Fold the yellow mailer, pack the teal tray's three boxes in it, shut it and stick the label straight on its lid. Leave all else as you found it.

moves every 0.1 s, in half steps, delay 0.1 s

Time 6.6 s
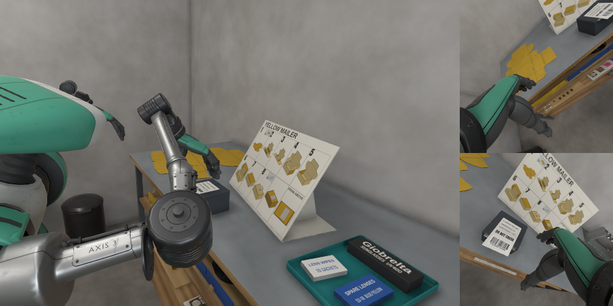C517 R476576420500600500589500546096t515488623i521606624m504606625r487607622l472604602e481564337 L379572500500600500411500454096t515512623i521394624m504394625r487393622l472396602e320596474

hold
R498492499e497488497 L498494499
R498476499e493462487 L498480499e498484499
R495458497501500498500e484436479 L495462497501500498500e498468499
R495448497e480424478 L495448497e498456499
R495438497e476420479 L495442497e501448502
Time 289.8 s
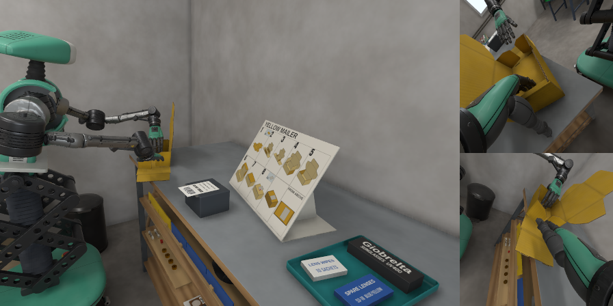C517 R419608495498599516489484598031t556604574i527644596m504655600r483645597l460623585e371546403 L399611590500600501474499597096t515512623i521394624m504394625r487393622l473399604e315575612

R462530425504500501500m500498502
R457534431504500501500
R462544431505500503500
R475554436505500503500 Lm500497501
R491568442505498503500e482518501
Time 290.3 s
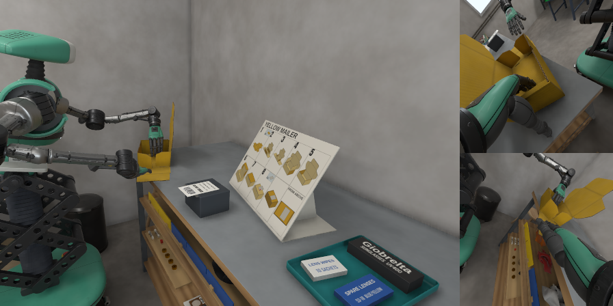C517 R411617474498597523488477596030t556604574i527644597m504653602r483645597l460623585e352551397 L399611590500600502474499597096t515512623i521394624m504394625r487393622l473399604e315575612

R499576465504498501500
R499574502504500501500
R493560535
R488532551
R488510551e526488504
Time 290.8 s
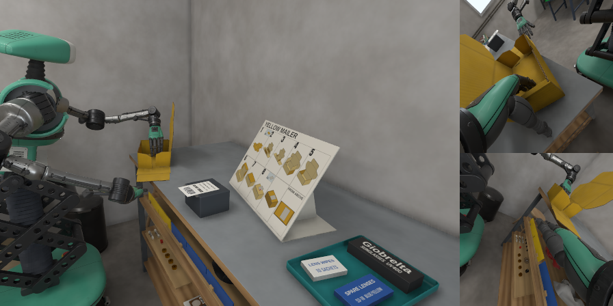C517 R409634469496596528487472595030t556604574i527644597m504653602r483645597l460623585e354555398 L399611590500600502474499597096t515512623i521394624m504394625r487393622l473399604e315575612

R490500542e526480504
R495498528
R500496515 L499522498
R499500504
hold
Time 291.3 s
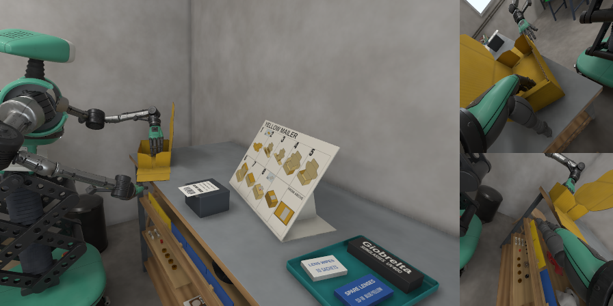C517 R406635478496596527487473595030t556604574i527644597m504653602r483645597l460623585e359552399 L399611590500600502475499597096t515512623i521394624m504393625r487393622l473399604e315574612

L498520499m499498501
hold
hold
R502490501 L499520498
R505480503
R503476503
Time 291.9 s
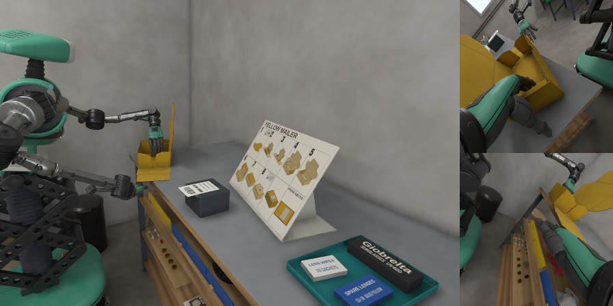C517 R406634478497596527487472595030t556604574i527644597m504653602r483645597l460623585e359552399 L399611590500600501475499597096t515512623i521394624m504393625r487393622l473399604e315574612

R502476501
R501476504r500499501
R503476503r500500501
R506476507500498500500
R508474508r500501500
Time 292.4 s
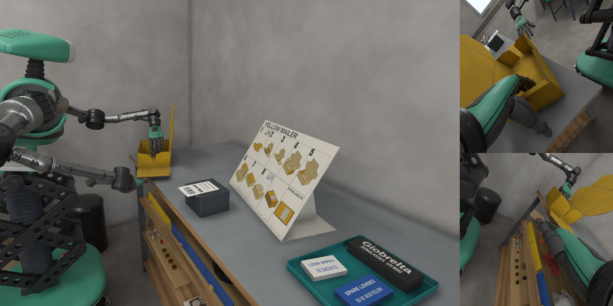C517 R406628479497596527487473595030t556604574i527644597m504653602r483644598l460623585e357551398 L399611590500600501475499597096t515512623i521394624m504393625r487393622l473399604e315574612

R510474508500498500500
R510476508500496500500
R509476510501496502500
R509476510m500501499
R509476512500498500500
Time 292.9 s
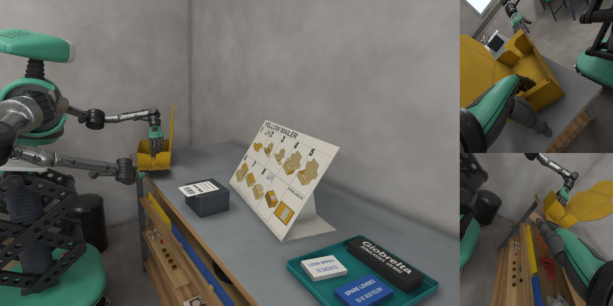C517 R408621481496596527484473595029t556604574i527644597m504653602r483645598l460623585e357550398 L399611590500600502475499597096t515512623i521394624m504393625r487393622l473399604e315574612

R512476513498496501500
R514476515498496501500
R514476515m499501498
R514476515498498501500
R514474515498496501500m499503497
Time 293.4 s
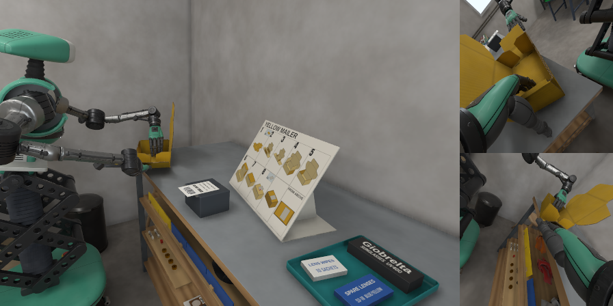C517 R410616484495596526482474595029t556604574i527644597m505652603r483645598l460623585e361548399 L399611590500600502475499597096t515512623i521394624m504393625r487393622l473399604e315574612

R515476517m499504495
R513478519500498500500
R511478520500496500500m498504495
R510476522m497508491 Lm500499501
R510474522500498500500
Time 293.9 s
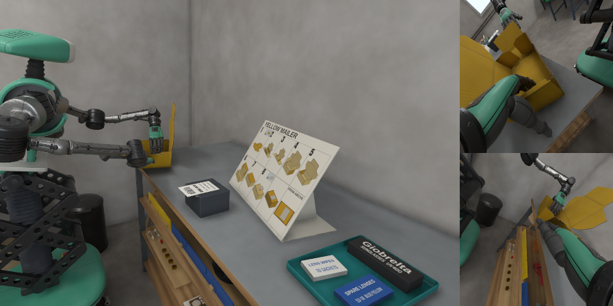C517 R413610487495597524479475595027t556604574i527644597m506648607r483645598l460623585e365547400 L399611590500600502475499597096t515512623i521394624m504393625r487393622l473399604e315574612

R509476520500498500500m498509490
R507484513m499506493
Rm499504495
hold
Rm500502498
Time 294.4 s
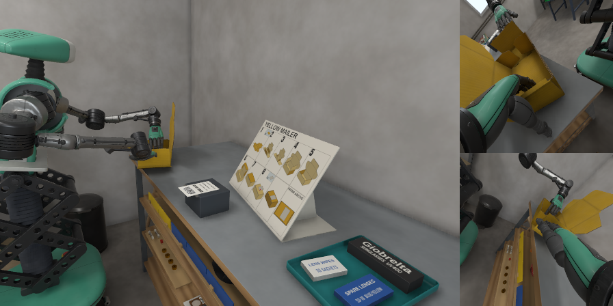C517 R415604492495597524477476594031t556604574i527644597m504656599r483645598l460623585e368546401 L399611590500600502475499597096t515512623i521394624m504393625r487393622l473399604e315574612

Lm501499501
hold
Rm501500500 Lm501500501
hold
R502502501m501499500
R505506503
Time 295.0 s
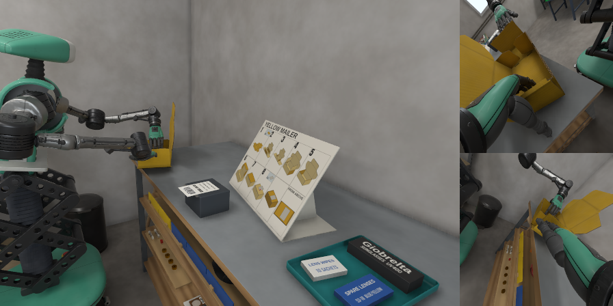C517 R415604492495597524478475594031t556604574i527644597m504656599r483645598l460623585e368546401 L400611590500600502474499597096t515512623i521394624m504393625r487393622l473398604e315574612

R507508502
R509510502498498501500
R511510503m499498502
R511510503m499499502
R511510503
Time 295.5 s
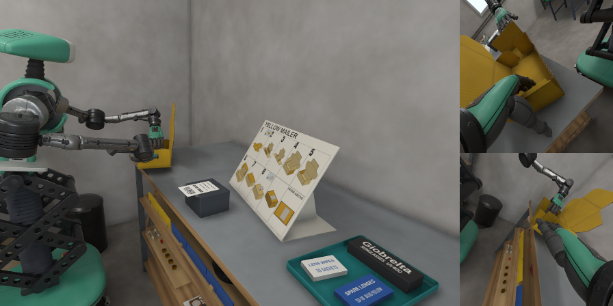C517 R417606492494597524477475594030t556604574i527644597m505654600r483645598l460623585e370546402 L400611590500600502474499597096t515512623i521394624m504393625r487393622l473398604e315574612

R509510502m499501499
R509510502m499499501
R509510502
R511510503 Lm500501502
R511510503m499499501
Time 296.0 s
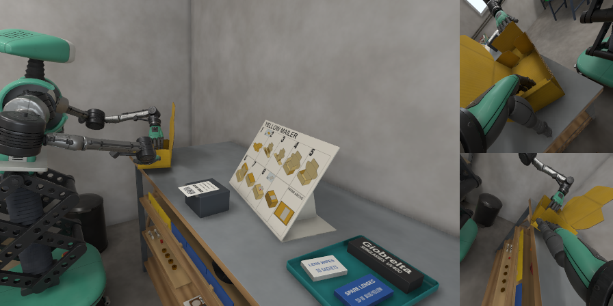C517 R419609492494597524477475594030t556604574i527644597m505653601r483645598l460623585e373545403 L400611590500600502474499597096t515512623i521394624m504393625r487393622l473398604e315574612

R511510501
R509510502m498500501
R507512502m498500501
R505512503m498501500
R505514503m499500500 Lm501500501
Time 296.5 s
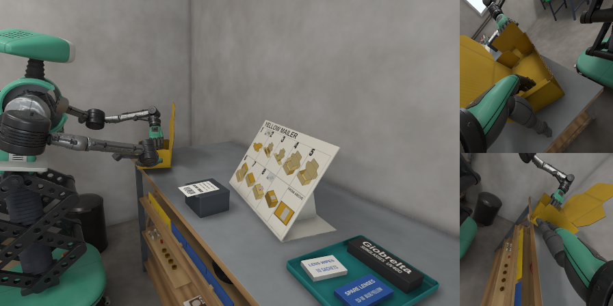C517 R421611492494597524477475594029t556604574i527644597m504653603r483645598l460623585e375545405 L400611590500600502474499597096t515512623i521394624m504394625r487393622l473398604e315574612

R505514503m499501499
R505514503m499496504
R505514503m499502497
R503514503
R503514503m500504494
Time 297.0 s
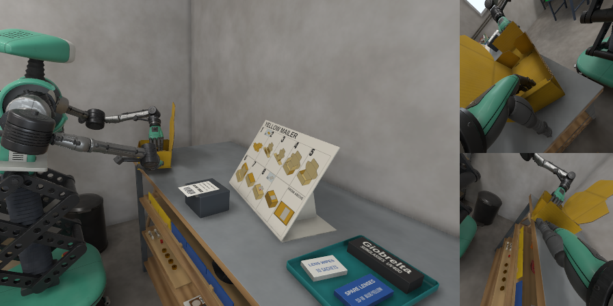C517 R422614492494597524477475594028t556604574i527644597m504650606r483645598l460623585e377544406 L400611590500600502474499597096t515512623i521394624m504394625r487393622l473398604e315574612

R503514505m500503495
R503514505m500503496
R503510505m500501499
R502502508m500502498
R501496512m500501499
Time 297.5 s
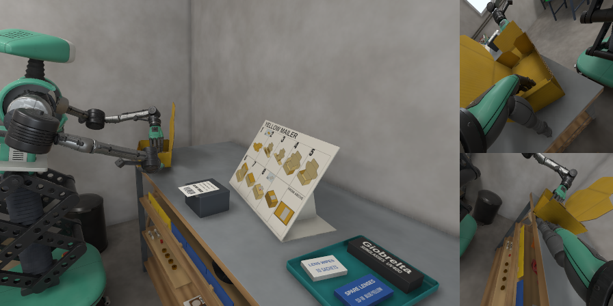C517 R422617493494597524477475594029t556604574i527644597m504652603r483645598l460623585e378544407 L400611590500600502474499597096t515512623i521394624m504393625r487393622l473398604e315574612

R502494514
R500494515m499503497
R500502500
Rm498506494
hold
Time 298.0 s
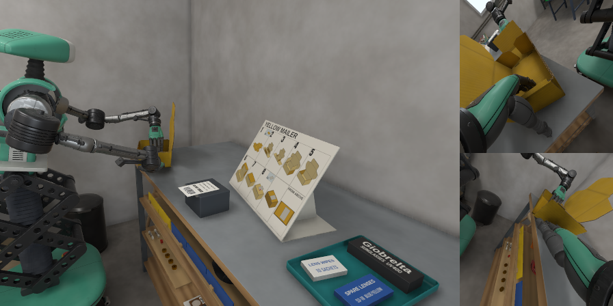C517 R422617493494597524477475594028t556604574i527644597m504650605r483645598l460623585e379544407 L400611590500600502474498597096t515512623i521394624m504394625r487393622l473398604e315574612

R501500504m499505494
Rm499506493
hold
R501504504
R502520501502498501500m499506493
R504538501504498501500m499506493
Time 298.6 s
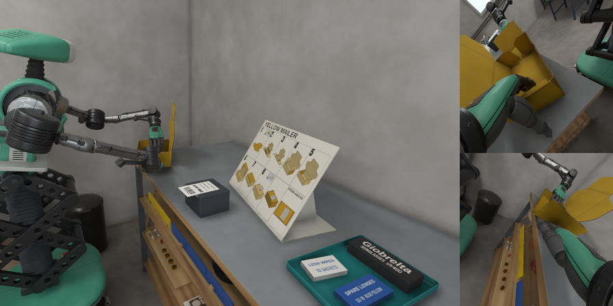C517 R422617493494597524477475594029t556604574i527644597m505652603r483645598l460623585e379544407 L400611590500600502474498597096t515512623i521394624m504394625r487393622l473398604e315574612

R503540510504500501500m498505494
R498532523502500501500m498503496
R494518533
R491508537m498499502 Lm500495501
R493506529m498497506 Lm500491501
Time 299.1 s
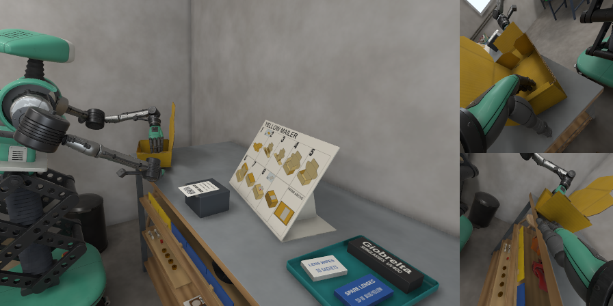C517 R422623495493595531477468592034t556604574i527644597m505661591r483645598l460623585e383543410 L400611590500600502474498597096t515512623i521394624m504401626r487393622l473398604e315574612

R496506517 L498524499m500487500
Rm499496506 Lm500486500
Rm499494509 L499522498m500486499
Rm499493511 Lm500484499
R499502513 L499522496m500483498
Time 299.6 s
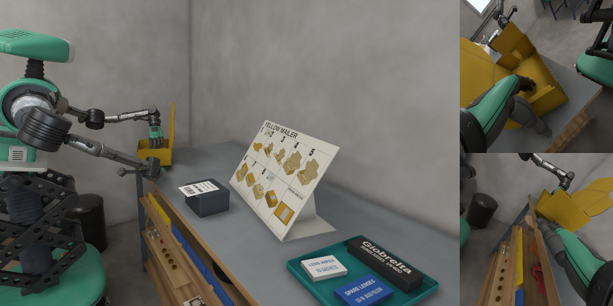C517 R422623498493594532477467592034t556604574i527644597m504661592r483645598l460623585e384543411 L399611591500600502474498597096t515513623i521394624m504400626r487393622l473398604e315574612

R497498513m499492511 Lm500483498
R497496513m499492511 Lt501499500m500486498
R499496513m500492510
R499496513m500493508 Lm500498499
R497494513m500494506 Lm500502500
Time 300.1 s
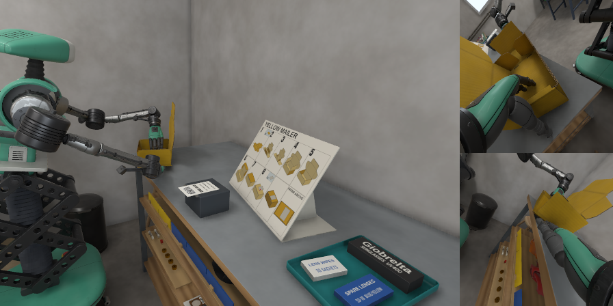C517 R422621498493594532477467592030t556604574i527644597m504654601r483645598l460623585e383543410 L399612590499600503475497597096t516513623i521394624m504383624r487393622l473398603e315574612

R497494511 Lm499505501
R497494513489498499500m500497502 L499520498t499498501m499508502
R497494513m501497502 Lm499510503
R497494513 Lt499496501m500512503
R497494513m501502498 L501520496m500514503
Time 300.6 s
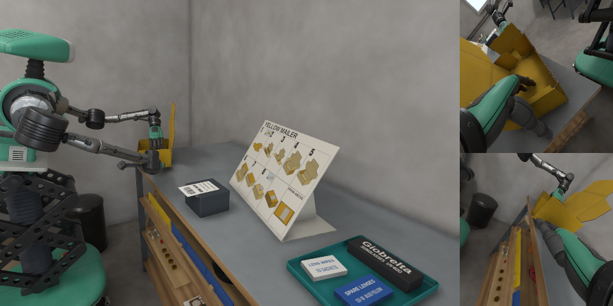C517 R421618499493595530477469592026t556604574i527644597m504646609r483645598l460623585e382543410 L399612591499600503475497597096t515515622i521394624m504382623r487393622l473398603e315574612

R499494513492498500500m501505496 Lt500495501m500515502
R497494513m501506495 Lt500495501m500516502
R497494513492498500500m501507494 Lt500494502m500515503
R498496515m500507494 Lm501513503
R498494517492498500500m500508493 Lt499495501m501513503
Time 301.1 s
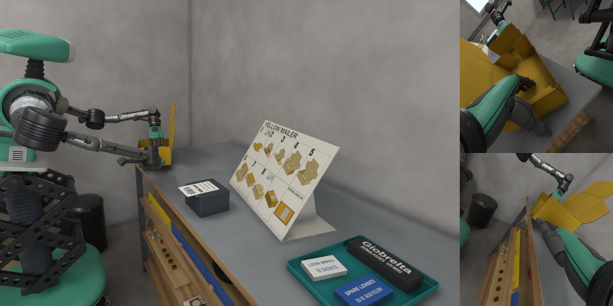C517 R421616501494595529477470593025t556604574i527644597m504645610r483645598l460623585e382543409 L399612590500600502475498597096t516511623i521394624m504391624r487393622l473398603e315574612

R496494517m500509491
R497494519492498500500m499511488 Lt499496500m500513502
R496494517m500513486 Lt499499500m500512502
Rm500514485
R497500513496498499500m500516484
